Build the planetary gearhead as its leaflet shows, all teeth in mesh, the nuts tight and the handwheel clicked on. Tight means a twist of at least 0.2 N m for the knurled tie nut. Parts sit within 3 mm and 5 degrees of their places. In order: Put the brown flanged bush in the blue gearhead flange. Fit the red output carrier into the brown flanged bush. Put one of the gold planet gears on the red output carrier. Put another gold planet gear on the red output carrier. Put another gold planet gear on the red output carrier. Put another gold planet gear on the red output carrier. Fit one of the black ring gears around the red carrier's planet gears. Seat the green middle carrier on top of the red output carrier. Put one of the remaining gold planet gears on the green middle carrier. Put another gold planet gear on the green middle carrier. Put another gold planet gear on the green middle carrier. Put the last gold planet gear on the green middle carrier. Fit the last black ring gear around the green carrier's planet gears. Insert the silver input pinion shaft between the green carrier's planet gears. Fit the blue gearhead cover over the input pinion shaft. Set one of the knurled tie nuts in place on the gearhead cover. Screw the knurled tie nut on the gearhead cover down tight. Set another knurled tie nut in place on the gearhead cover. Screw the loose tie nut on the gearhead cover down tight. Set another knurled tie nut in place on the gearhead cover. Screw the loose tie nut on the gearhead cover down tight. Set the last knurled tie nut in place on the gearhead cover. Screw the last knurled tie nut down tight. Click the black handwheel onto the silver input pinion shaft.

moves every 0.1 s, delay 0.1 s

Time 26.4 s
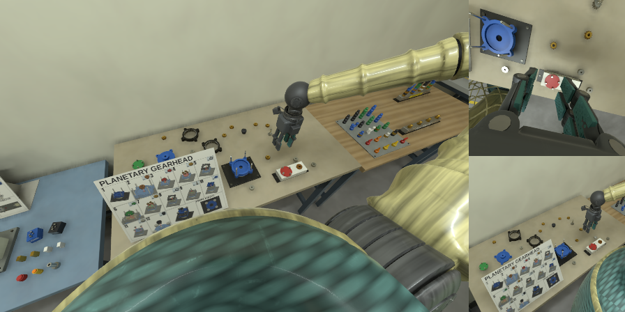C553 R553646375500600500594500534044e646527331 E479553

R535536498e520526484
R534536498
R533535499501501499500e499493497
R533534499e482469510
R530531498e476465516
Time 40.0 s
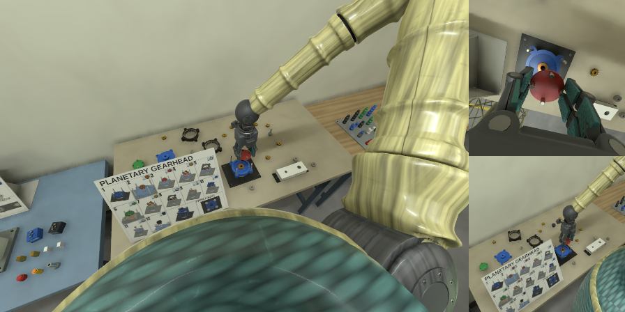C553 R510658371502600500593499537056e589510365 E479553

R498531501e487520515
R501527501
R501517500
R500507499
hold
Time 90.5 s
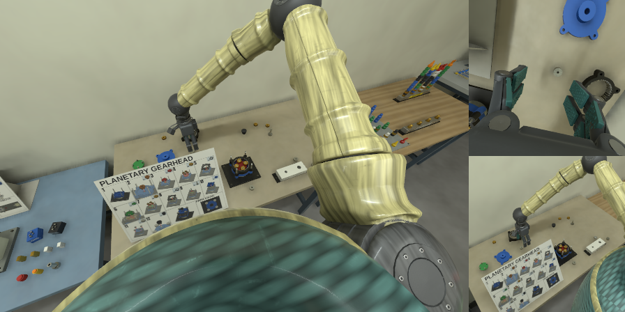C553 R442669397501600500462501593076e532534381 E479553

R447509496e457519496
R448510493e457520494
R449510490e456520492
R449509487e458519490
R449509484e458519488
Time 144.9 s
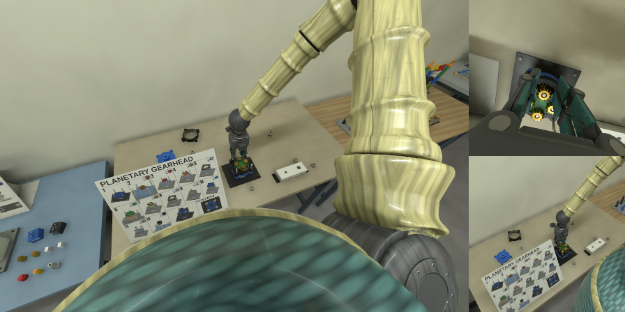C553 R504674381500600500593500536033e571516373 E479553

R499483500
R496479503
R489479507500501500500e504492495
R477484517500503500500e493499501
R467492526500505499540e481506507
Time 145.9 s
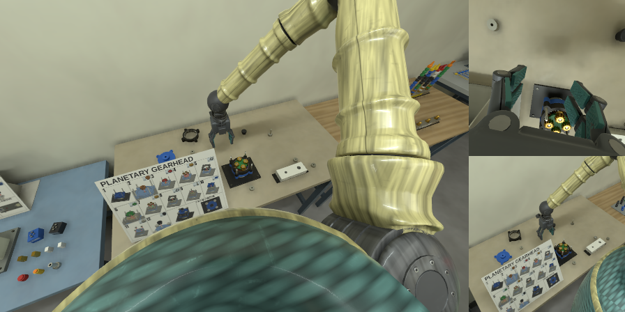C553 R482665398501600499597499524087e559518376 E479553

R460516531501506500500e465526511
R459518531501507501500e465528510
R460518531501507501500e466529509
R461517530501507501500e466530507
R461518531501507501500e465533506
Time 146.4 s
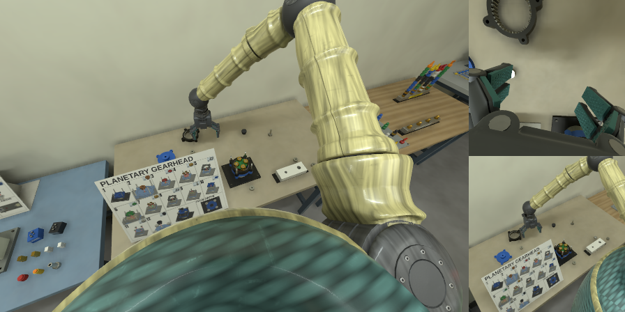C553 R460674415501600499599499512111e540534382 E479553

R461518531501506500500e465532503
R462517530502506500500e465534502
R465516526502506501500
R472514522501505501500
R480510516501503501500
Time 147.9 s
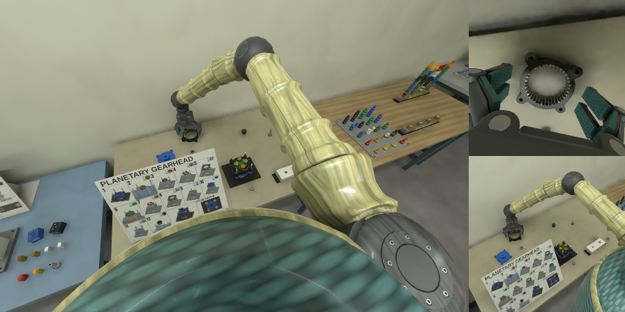C553 R433692435501600500600499496111e514562383 E479553

R500507500
R500503499
R500501499
hold
R500500500500500500460
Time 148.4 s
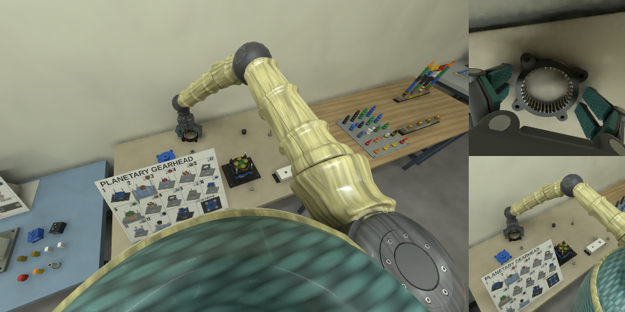C553 R433695435501600500600499496111e513564383 E479553

R500500500500500500460
R500500500500500500460
R500499500500500500460
R499500500500500501490
R499500500500500501490
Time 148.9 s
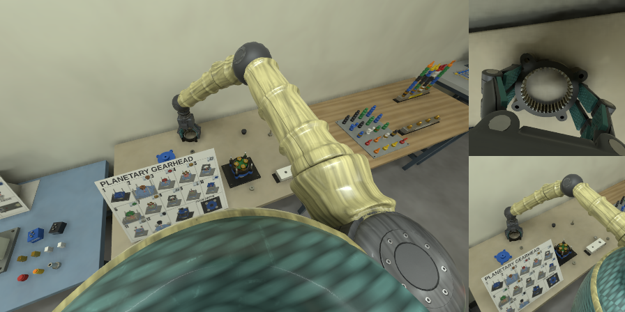C553 R433695436501600500600499496092e513564383 E479553

R500500500500500501490
Re504503502
hold
hold
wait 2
R500491499
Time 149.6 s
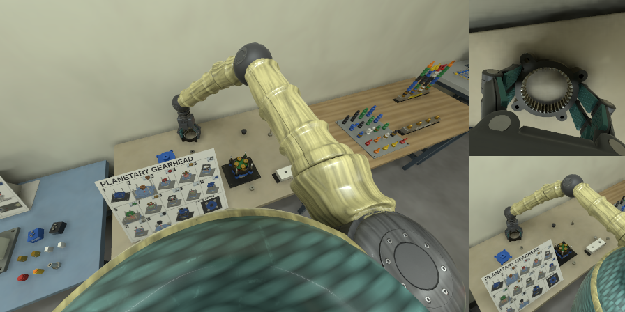C553 R433695436501600500600499496092e513565383 E479553

R502482497
R512474490500498500500
R523471480500496499500e525465502
R532472472500494500500
R537476468499494500500
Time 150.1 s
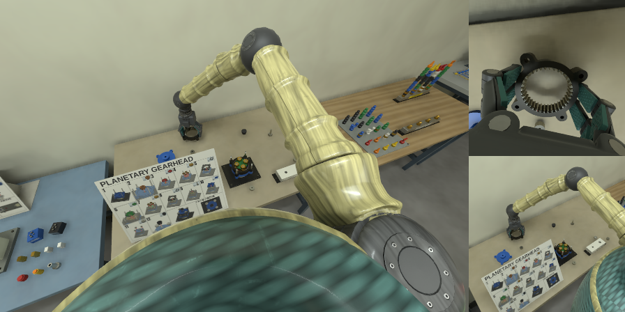C553 R439687431500600500600500499092e520554384 E479553

R540479466499494499500e534462497
R539479465499493499500e535466496
R539478465499493499500e534467494
R540478465499494499500e533466491
R540479466499494499500e532468490
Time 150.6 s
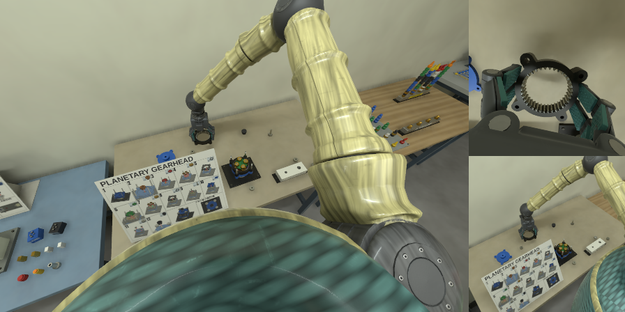C553 R459676413500600501599500511092e539533382 E479553

R540479466499494499500e533470489
R540480465500493499500e533471487
R541482464500493499500e532474486
R541485464499494499500e532476486
R541487465499494499500e530479486
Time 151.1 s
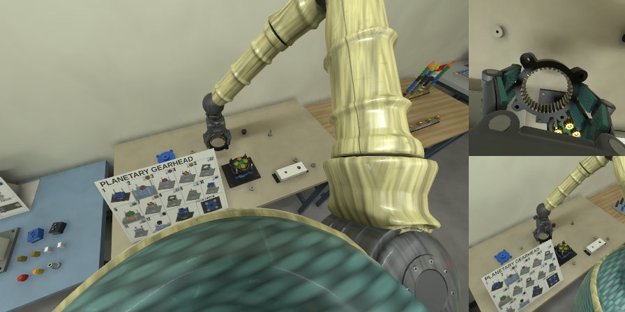C553 R481666394500600501597499523092e557516375 E479553

R541490464500493499500e529481485
R541493465500493499500
R536498469499495499500
R528502475499496499500e515494493
R516507485e506501499
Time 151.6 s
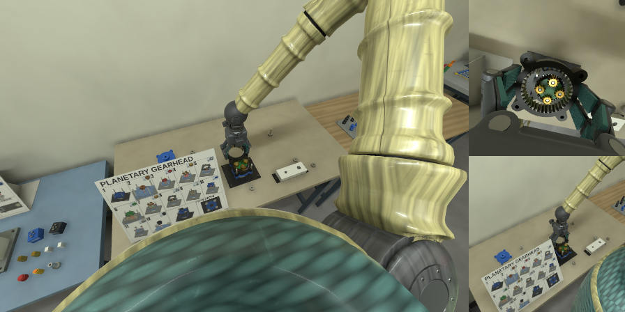C553 R503662376501600501594499534092e571506368 E479553

R507509493
R502506497
hold
hold
hold
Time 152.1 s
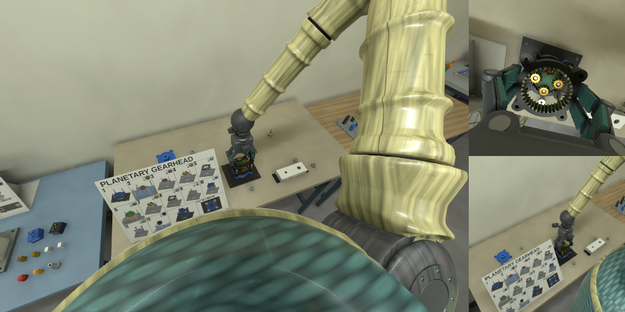C553 R508666371501600500593499536092e572507368 E479553

R500498500
R500499500
R500501500
R500503500
R500503500
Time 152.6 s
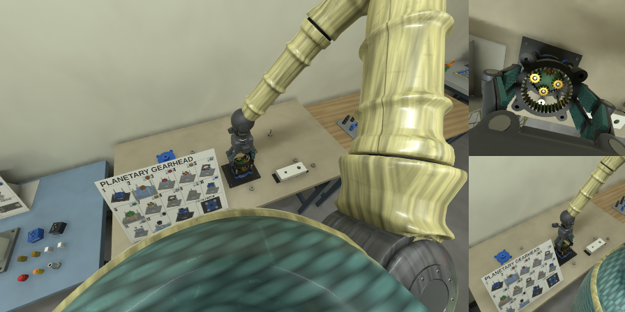C553 R508666371501600500593499536092e572507368 E479553

R500503499
R500503499501500501500
R500503499
R500503499500500500500
R499503500
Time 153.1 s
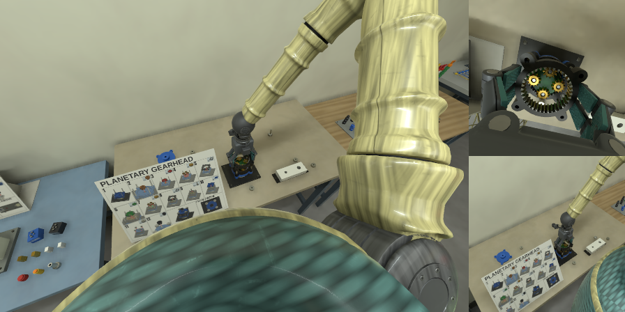C553 R508669371500600501593499536092e571509369 E479553

R499503500
R500503499
R500503499
R500503500e500505502
R500503500e500506502
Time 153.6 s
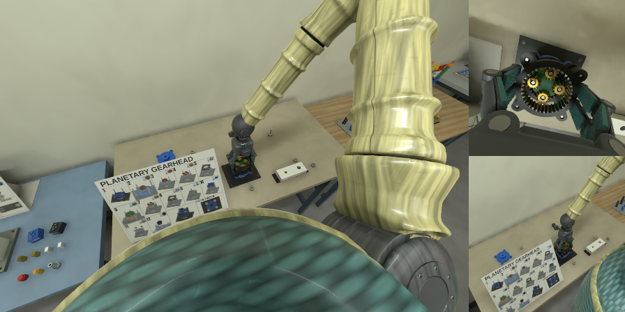C553 R508672371501600500593499536092e569511371 E479553

R500503500
R500503499
R500503499
R500503500
R500503500
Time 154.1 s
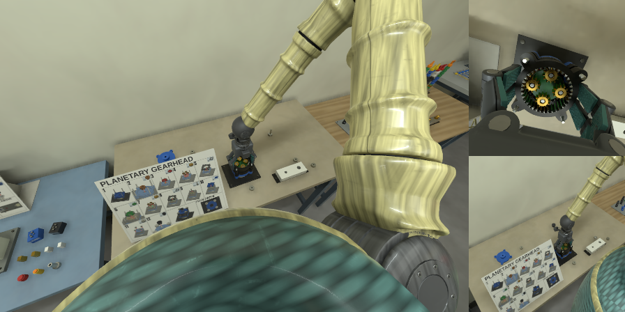C553 R508675371501600501593499536092e568513372 E479553

R500503499
hold
R500499500
hold
hold
R500500499500500500510
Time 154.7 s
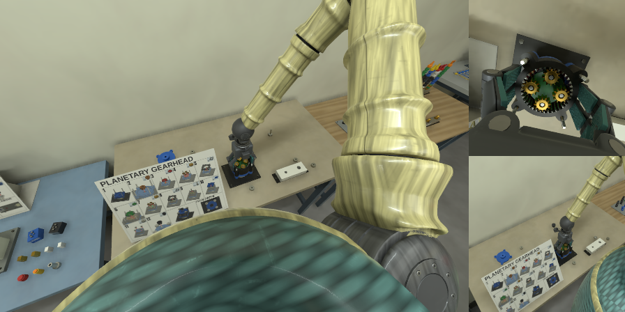C553 R508677372501600501593499536092e567514373 E479553

R500500499500500500509
hold
hold
R499495500
R499486500
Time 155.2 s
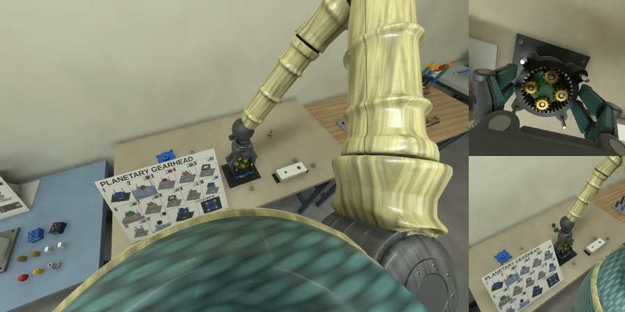C553 R508677371501600501593499536101e567514373 E479553

R500477500e511484489
R501470500e517480486
R502471503e518483486
R506482508e517490490
R512492519500500500460e521500494
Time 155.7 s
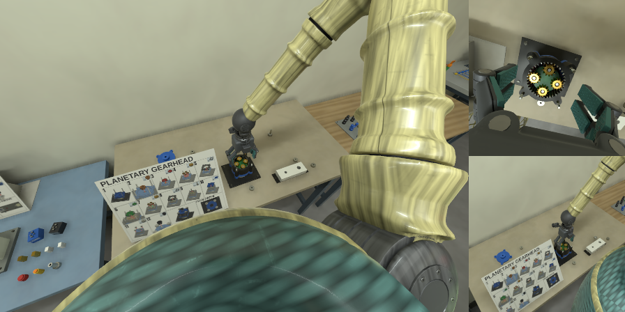C553 R508665372500600501593499536101e574506367 E479553

R519497532500501500460e528507497
R526501540500501500460e532513498
R529504543500500500460e531516499
R529506543500501499468e528518500
R527508544e525519501
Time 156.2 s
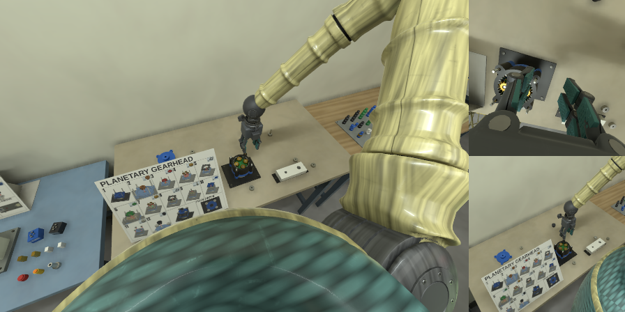C553 R520663389500600500594500535046e589510365 E479553

R527510544
R528512544
R528513543500501500500e516523504
R527512543e516525504
R527512543e511524505
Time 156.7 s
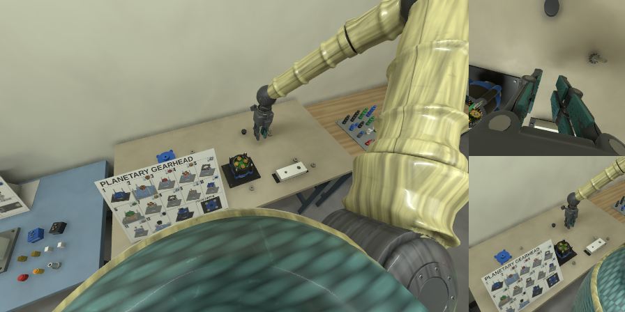C553 R535669414500600499594500534028e601523366 E479553

R527512543e507523506
R526512541501501500500e506523506
R522510536e504520505
R517508528e502515504
R512505519e501511503
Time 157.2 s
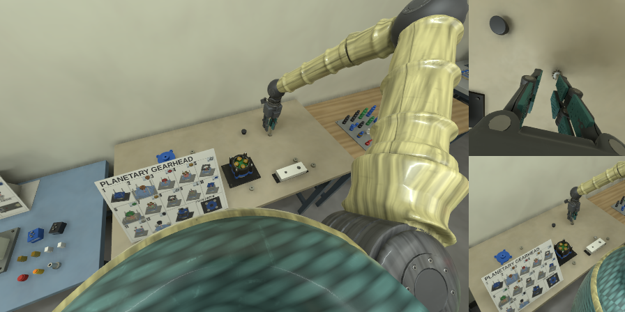C553 R549676436500600499594501533028e605536369 E479553

R506502510e500505502
Re499501501
hold
hold
hold
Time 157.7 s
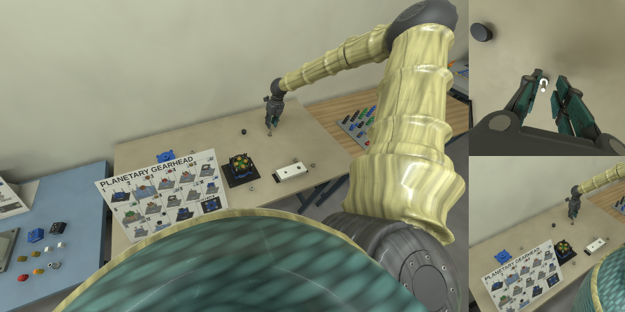C553 R553678442500600499594500533028e606539370 E479553

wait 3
R499499499
hold
hold
R499505498500501499500
R499511497500502499500
R499514497500503500500
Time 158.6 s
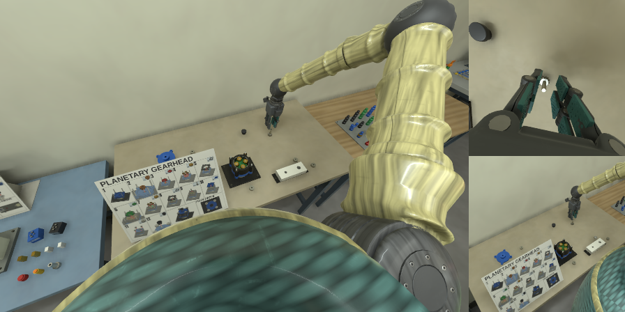C553 R553679441501600499595500532028e605539371 E479553

R499513498
R500510499e499508503
R499506500e500507502
R499503500
hold
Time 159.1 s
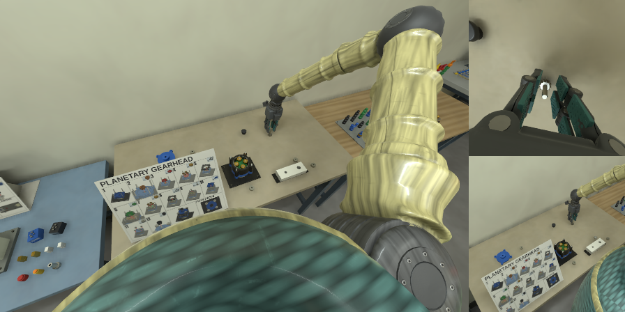C553 R553685441500600499596500530028e603542372 E479553

R500499500500500500472
R500499499
hold
hold
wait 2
R499491499
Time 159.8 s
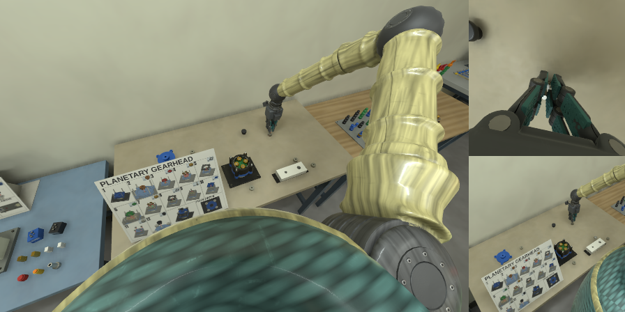C553 R553685441500600499596500530009e603542372 E479553

R498483497
R491477487
R483474476e502476491
R476474467500499499500e500474491
R472476461
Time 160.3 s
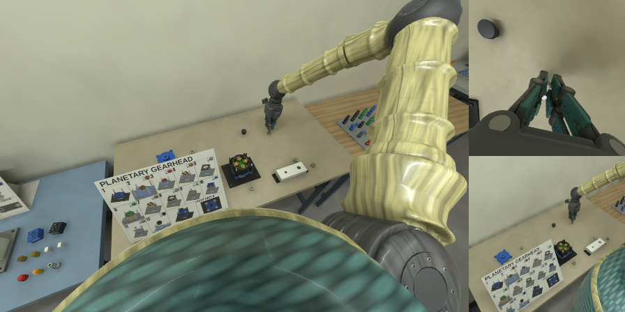C553 R549676436500600500596500530009e604535369 E479553

R470478459499498500500
R470478458e493474492
R471478458499499500500e492475492
R471479458500499500500e489475492
R470480458499498500500e487476493
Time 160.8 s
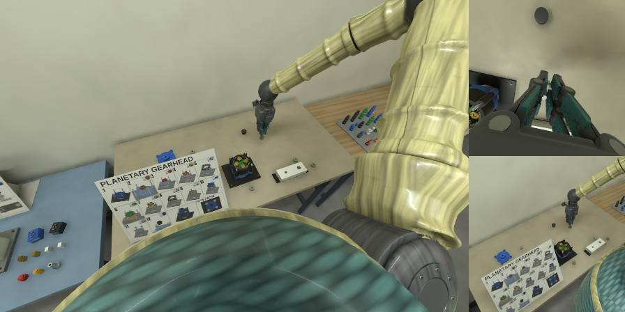C553 R534664414501600500595499532009e601519365 E479553

R470480458e485477494
R469483457499499500500e482478495
R469487456500498500500e478480497
R469493457
R469498458499499501500
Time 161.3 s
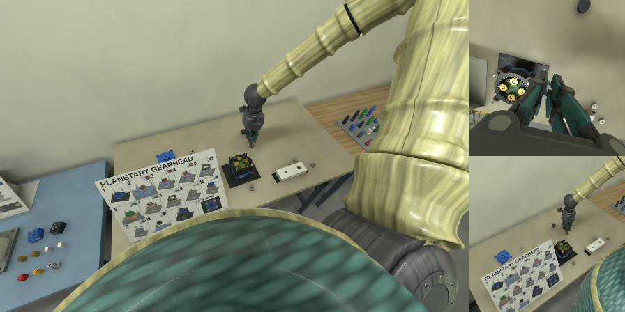C553 R518655391501600501594499535009e591506362 E479553

R476506466e472494505
R483512475499499500500e476501508
R491515487e483506509
R497514496e490507507
R499508499
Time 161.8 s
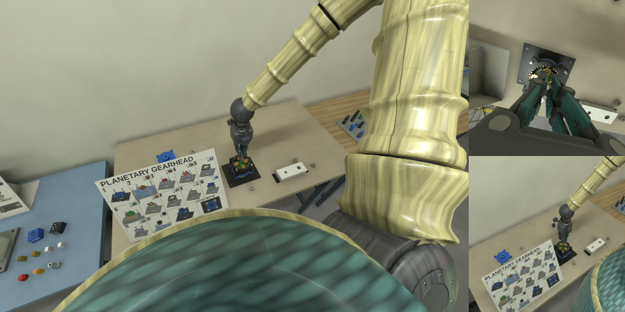C553 R507659375501600500593499536009e576503365 E479553

hold
hold
hold
R500500500
R500502500
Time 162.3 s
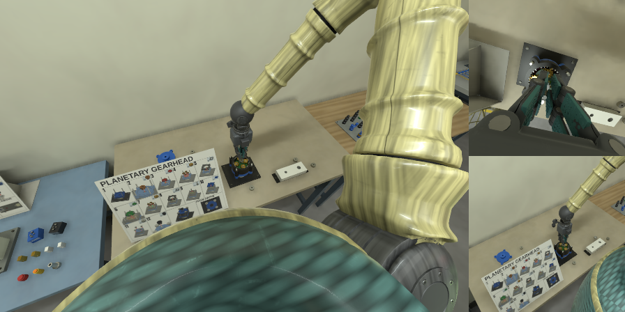C553 R507660375501600500593500536009e574504366 E479553

R500504500
R500504500
R499504499
R499504499
R500504500
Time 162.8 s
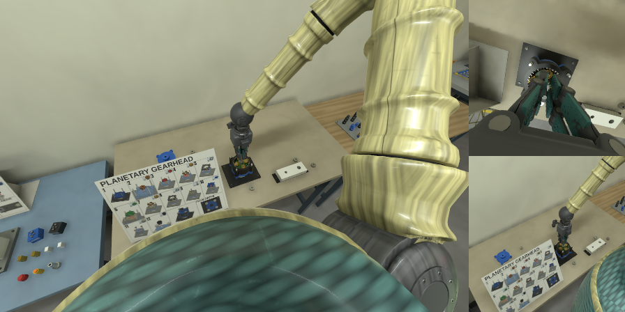C553 R507662375501600500593500536009e573505366 E479553

R500503500
R500503500
R500504500
R500504499
hold
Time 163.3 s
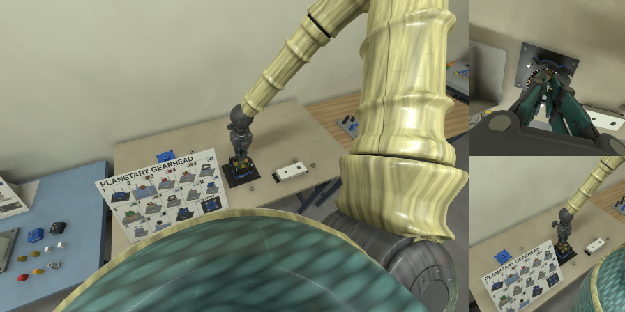C553 R507665375501600500593500536009e572506368 E479553

hold
hold
hold
R499500500500500500510
R499500500500500500509
hold
